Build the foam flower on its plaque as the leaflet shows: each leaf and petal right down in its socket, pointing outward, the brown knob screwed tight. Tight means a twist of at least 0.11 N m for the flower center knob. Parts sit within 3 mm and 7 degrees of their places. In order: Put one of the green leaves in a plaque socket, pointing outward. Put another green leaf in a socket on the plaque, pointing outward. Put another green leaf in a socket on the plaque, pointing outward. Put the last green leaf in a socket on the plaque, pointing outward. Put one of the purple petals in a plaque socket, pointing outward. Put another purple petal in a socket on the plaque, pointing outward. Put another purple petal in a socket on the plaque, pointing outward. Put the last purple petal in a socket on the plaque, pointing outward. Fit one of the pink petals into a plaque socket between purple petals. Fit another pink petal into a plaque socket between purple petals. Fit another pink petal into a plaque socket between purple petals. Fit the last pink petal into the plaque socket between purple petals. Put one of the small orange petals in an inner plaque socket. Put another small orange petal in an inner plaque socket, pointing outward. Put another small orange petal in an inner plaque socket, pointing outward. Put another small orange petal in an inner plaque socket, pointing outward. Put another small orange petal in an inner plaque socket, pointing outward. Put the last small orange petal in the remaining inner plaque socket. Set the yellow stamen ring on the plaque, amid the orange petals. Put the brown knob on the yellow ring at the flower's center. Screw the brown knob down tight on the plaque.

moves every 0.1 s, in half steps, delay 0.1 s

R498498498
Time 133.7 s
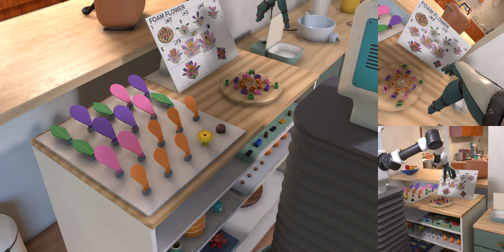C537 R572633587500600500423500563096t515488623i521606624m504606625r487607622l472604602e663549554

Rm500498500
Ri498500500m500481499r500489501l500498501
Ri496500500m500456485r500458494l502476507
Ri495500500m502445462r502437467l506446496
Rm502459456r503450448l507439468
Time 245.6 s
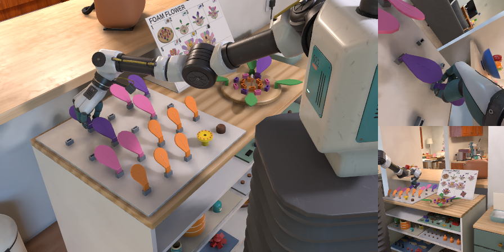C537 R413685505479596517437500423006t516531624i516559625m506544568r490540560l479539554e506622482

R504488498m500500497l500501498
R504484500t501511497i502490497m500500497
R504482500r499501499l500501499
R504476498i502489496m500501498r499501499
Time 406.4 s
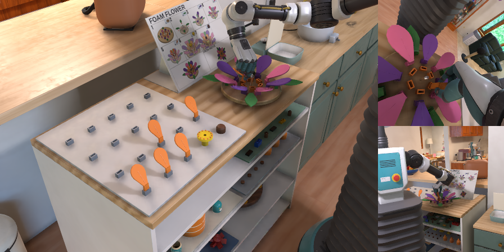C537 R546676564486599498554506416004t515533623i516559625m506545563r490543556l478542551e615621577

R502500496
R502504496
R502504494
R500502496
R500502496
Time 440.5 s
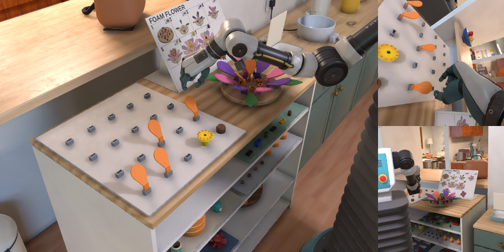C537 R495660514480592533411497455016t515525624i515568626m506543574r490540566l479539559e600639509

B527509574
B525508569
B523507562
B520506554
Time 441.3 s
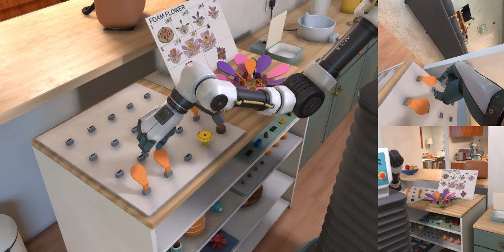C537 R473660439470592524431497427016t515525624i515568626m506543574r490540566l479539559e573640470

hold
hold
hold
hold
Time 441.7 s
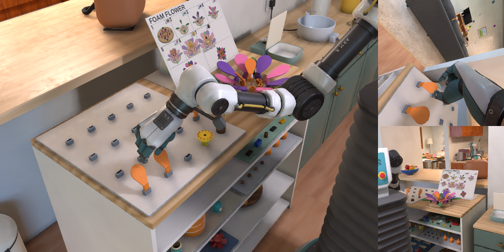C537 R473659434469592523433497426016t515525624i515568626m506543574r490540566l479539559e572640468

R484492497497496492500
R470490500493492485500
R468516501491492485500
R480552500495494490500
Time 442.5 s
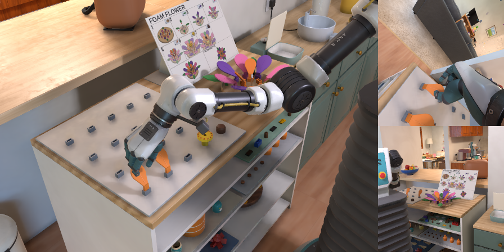C537 R466669433479596517437500422016t515525624i515568626m506543574r490540566l479539559e565633468

R504518498
R502506498
hold
hold
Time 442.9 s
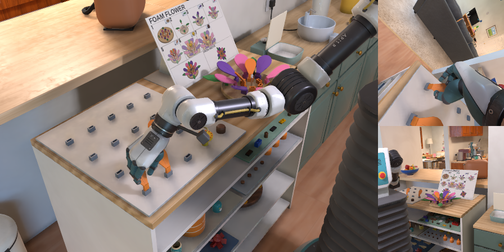C537 R466677433478596517437500423016t515525624i515568626m506543574r490540566l479539559e566634468

hold
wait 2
R504492498
hold
hold
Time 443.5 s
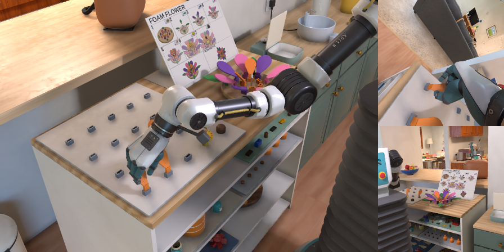C537 R466676433478596517437500423016t515525624i515568626m506543574r490540566l479539559e566634468

hold
R502506500
R502514500500500498500
R502522500
R502524500
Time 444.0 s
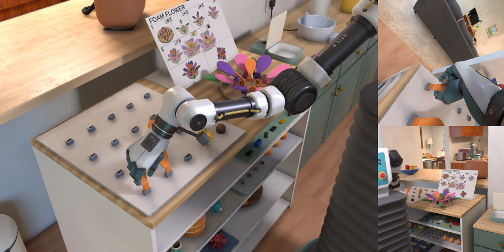C537 R467678433479596517437500423016t515525624i515568626m506543574r490540566l479539559e566634468

R504524500
R504518502
R504510502
R504504500
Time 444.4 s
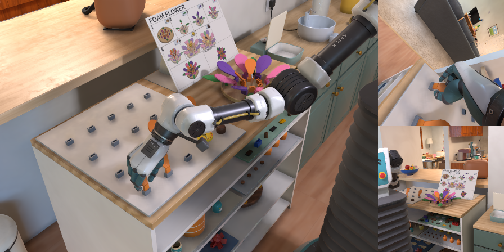C537 R466683433479596517437500423016t515525624i515568626m506543574r490540566l479539559e566634467

hold
hold
Rt500505500i500494500
hold
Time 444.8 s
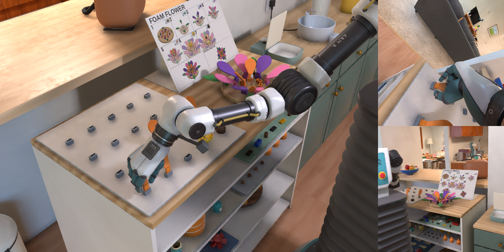C537 R467684433479596517437500423016t515525624i515568626m506543574r490540566l479539559e566634467

Rt500505500i500494500
Rt500504500i500494500
Rt500504500i501494500
Rt500504500i501493500
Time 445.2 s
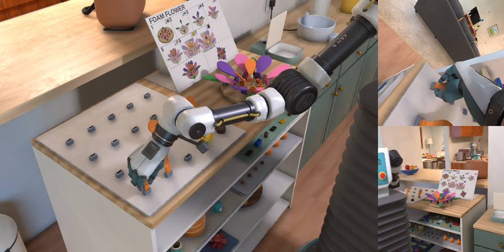C537 R467684433479596517437500423006t515531625i515561626m506543574r490540566l479539559e566634467

Rt500504499i501495498
Rt501511496i502488495m500500497r500500498l500500498
Rt502518493i503482492r500500497
Rt502519493m500500497r500500497l501500497
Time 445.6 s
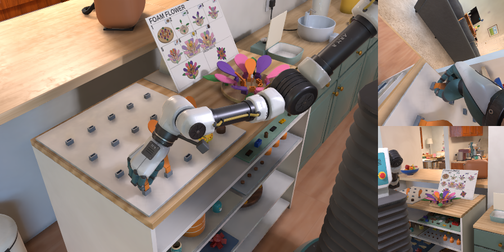C537 R467684433479596517437500423004t515532624i516559625m506543573r490540565l479539558e566634467

Ri503482493m500500497r500500497
Rm500500497r500500497l501500498
Rm500500497r500500497l500500498
Rm500500497r500500497l500500498
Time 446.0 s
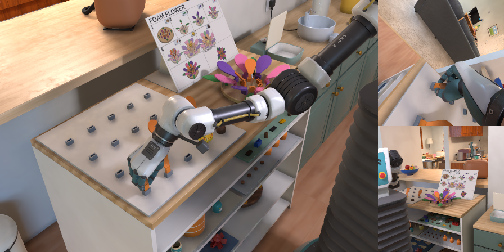C537 R467684433479596517437500423003t515533624i516558625m506544570r490540562l479539556e566634467

hold
Rm500500497r500501497l500501498
hold
R502492500m500500497l500501498
R502488500
R502482500m500501498r499501499l500501499
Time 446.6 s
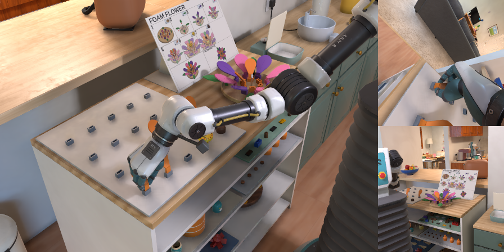C537 R466684433479596517437500423003t515533624i516558625m507544565r490540557l479541552e566634467

R504478500
R504476500
R504474500r500502499
R502472500
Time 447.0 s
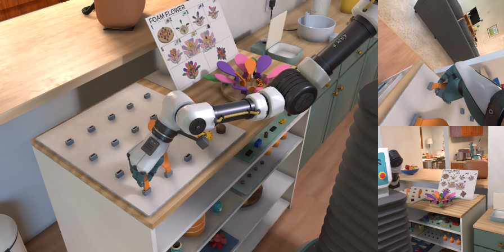C537 R467680433479596517437500423004t515533624i516558625m507545563r490541557l478541551e566634468

R502466498
R502460498
R503450506502506498500
R505440516502512496500
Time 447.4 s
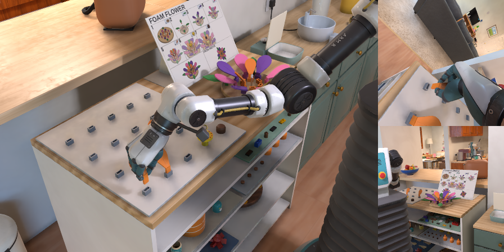C537 R466674433479596517437500423004t515533624i516558625m507545563r490543556l478542551e566634468

R508438527500518494500
R511446535501524490500
R513454541503530488500
R512460543503534488500
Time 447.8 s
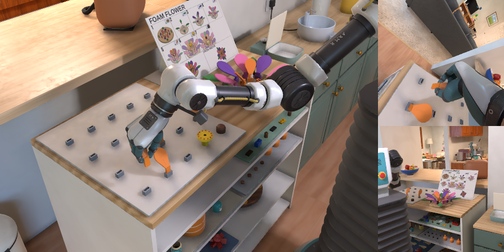C537 R468663439487597521427505432004t515533624i516558625m507545563r490543556l478542551e565633470

R514466543503536490500
R516470546503538490500
R516476546503538492500
R516480546503538492500
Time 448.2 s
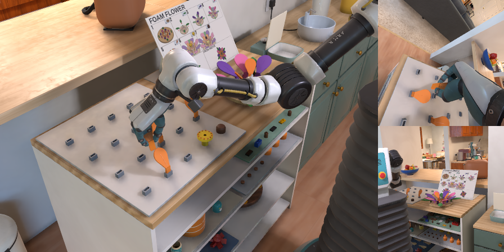C537 R471657448499597524412511453004t515533624i516558625m507545563r490543556l478542551e563632472

R514482543502536494500
R512482543502536494500
R512484543502536496500
R512482543502538496500
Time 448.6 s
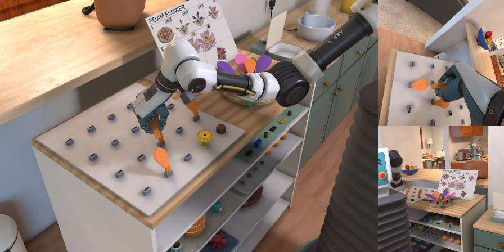C537 R473655457510597524404515477004t515533624i516558625m507545563r490543556l478542551e563632474

R512484543504538498500
R512482543504538500500
R515484541504536500500
R515486539504534500500
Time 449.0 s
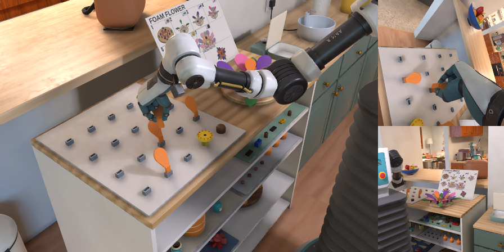C537 R475652465516596522401516500004t515533624i516558625m507545563r490543556l478542551e562632477

R513488537504532500500
R511488533504530502500
R512488527504526502500
R510490523504520502500
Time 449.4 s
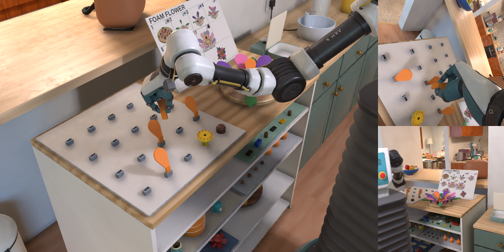C537 R478650473520596520404515525004t515533624i516558625m507545563r490543556l478542551e562632479

R507492515502514502500
R505494508
hold
hold
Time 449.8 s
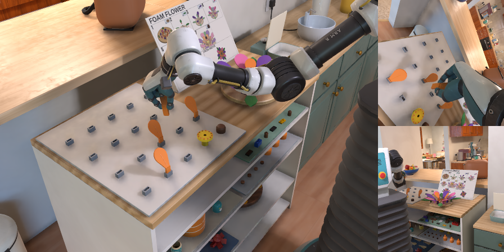C537 R479650476521596519407514533004t515533624i516558625m507545563r490543556l478542551e562632480

hold
B501501498
B503503492
B507506483
B510510473
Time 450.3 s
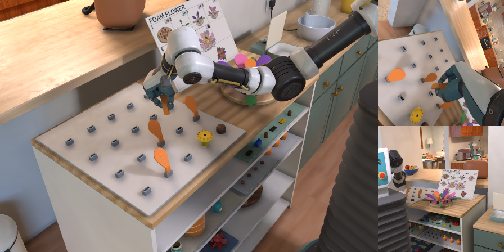C537 R479650478521596519407514534004t515533624i516558625m507545563r490543556l478542551e562632480

B514513463
B517516455
B520518448
B523521440
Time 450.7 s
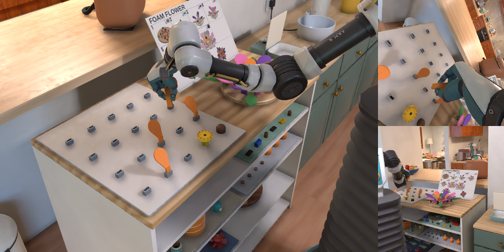C537 R481649488523596517411514543004t515533624i516558625m507545563r490543556l478542551e564632482

B526523434
B529525428
B530525425
B531526421
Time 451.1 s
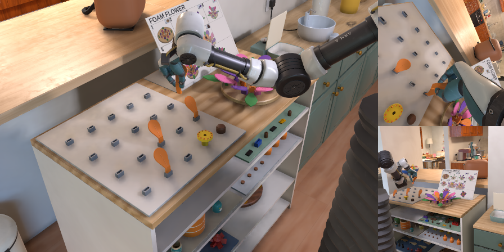C537 R489649509526596511423514562004t515533624i516558625m507545563r490543556l478542551e567632484

B532527419
B533528418
B532527419
B532527419
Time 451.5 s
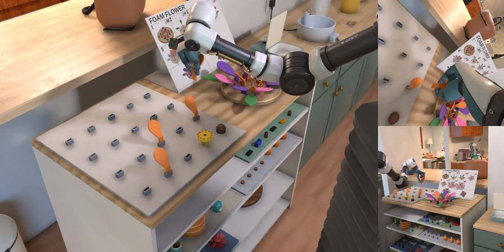C537 R502649530528596505440514579004t515533624i516558625m507545563r490543556l478542551e573632487

B531527422
B529525426
B527523431
B525522435
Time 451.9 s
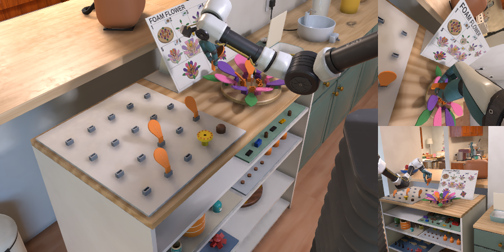C537 R519649546529596498459514590004t515533624i516558625m507545563r490543556l478542551e578632488

B523520441
B520518449
B516515458
B513512466
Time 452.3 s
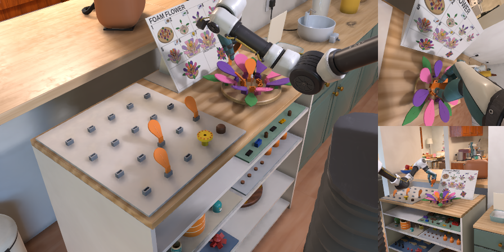C537 R533650555528596493475514596004t515533624i516558625m507545563r490543556l478542551e583632488

B509509475
B506506484
hold
hold
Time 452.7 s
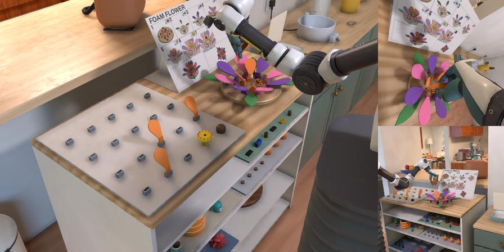C537 R540649558527596492482514597004t515533624i516558625m507545563r490543556l478542551e585632488

hold
hold
hold
R508496499500508502500
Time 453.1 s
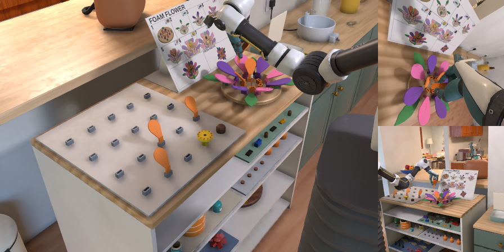C537 R540650558527596492481514597004t515533624i516558625m507545563r490543556l478542551e585632488

R520496504502514504500
R530496506502522504500
R535496509502526504500
R539498509501532506500
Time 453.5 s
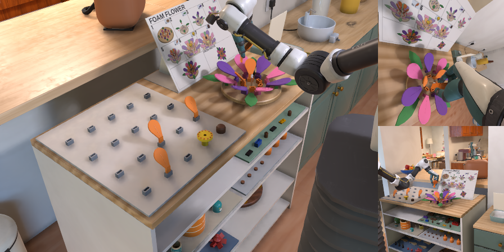C537 R543650559524597489492513599004t515533624i516558625m507545563r490543556l478542551e587632489

R543498512503536506500
R547500512505536506500
R549502512505538506500
R549506510505538506500
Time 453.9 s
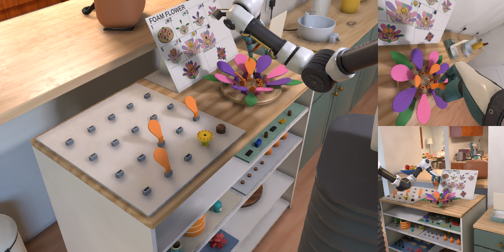C537 R552650562517598487515510598004t515533624i516558625m507545563r490543556l478542551e592632492

R549514510506538504500
R547528510506536504500
R543546510506536502500
R534564507504528502500
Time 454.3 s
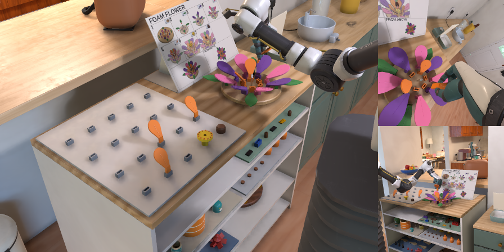C537 R561655564509599487540508591004t515533624i516558625m507545563r490543556l478542551e599634494

R524574504502518500500
R514570501502508500500
R504558498
R502542496
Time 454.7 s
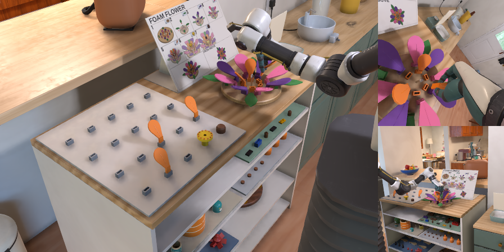C537 R565670566508599488550507586004t515533624i516558625m507545563r490543556l478542551e603637492

R500530494
R502514496
hold
R500496498
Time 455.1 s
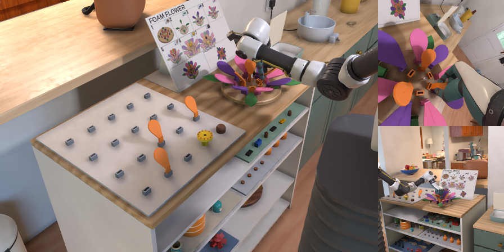C537 R565675565508599488550507586004t515533624i516558625m507545563r490543556l478542551e603639490

hold
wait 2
R500502498502500502500
R500506500502500504500
R500508498
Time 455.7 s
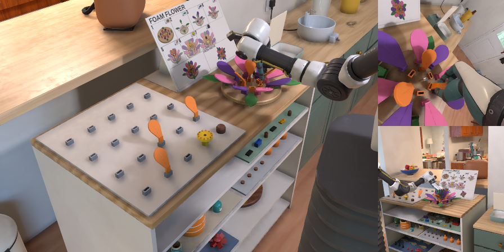C537 R565676565507599489550507586004t515533624i516558625m507545563r490543556l478542551e603639490

R500504498
R500504496
R502502498
R502500498500502496500
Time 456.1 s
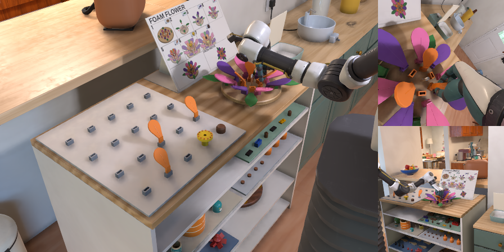C537 R565678566506599489550507586004t515533624i516558625m507545563r490543556l478542551e604639489

R498500500501502490500
R492500499499502482500
R490502497498502476500
R488500499498502474500
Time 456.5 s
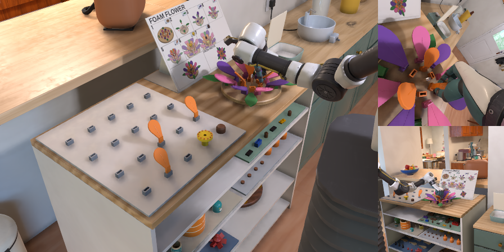C537 R564679566514598488552503586004t515533624i516558625m507545563r490543556l478542551e599638489

R488502497498500474500
hold
R498496496500500494500
hold
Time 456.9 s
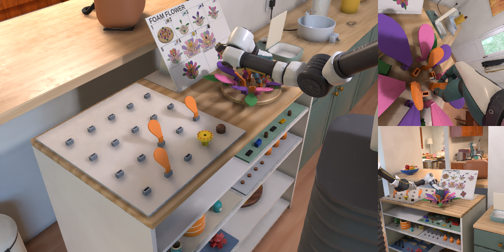C537 R563679566528595487552497585004t515533624i516558625m507545563r490543556l478542551e588634488

hold
hold
R502500498502502500500
R504504496506502500500
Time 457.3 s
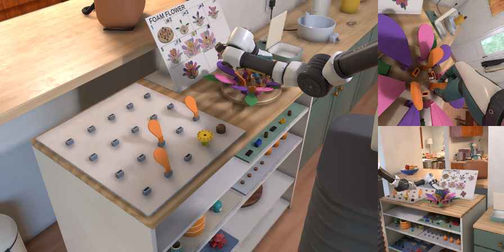C537 R563679566528595487552497585004t515533624i516558625m507545563r490543556l478542551e588634488

R502506496
R502506496
R502504498
R502504498
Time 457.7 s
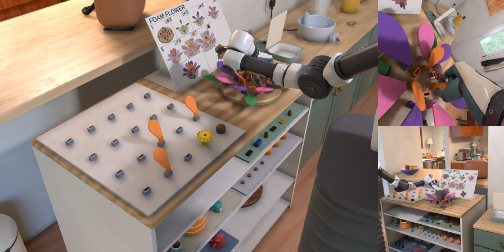C537 R563681566527596489553495585004t515533624i516558625m507545563r490543556l478542551e589635487

hold
hold
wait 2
R500498500t502513496i502486495
Rt501505499i501495499
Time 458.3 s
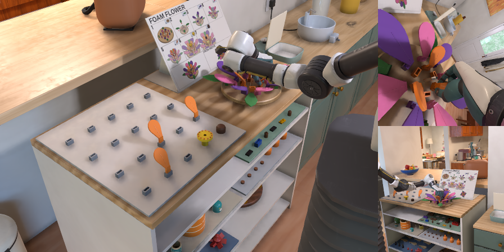C537 R563682566527596489553495585004t515533624i516558625m507545563r490543556l478542551e588635487

R500498500t500499500i500501500
Rt500497500i499503500
Rt500497500i499504500
hold
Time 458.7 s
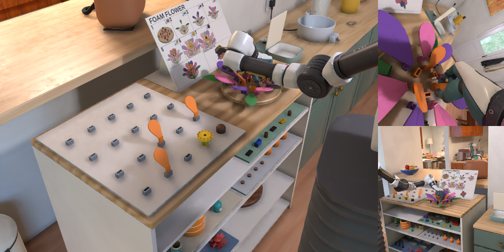C537 R563682566527596489553495585008t515530624i515560625m507545563r490543556l478542551e588634487

Rt501499500
hold
Rt500501500i500502500m500500502r500499502l500499501
Rt499500500m500500504r500497503l500499504
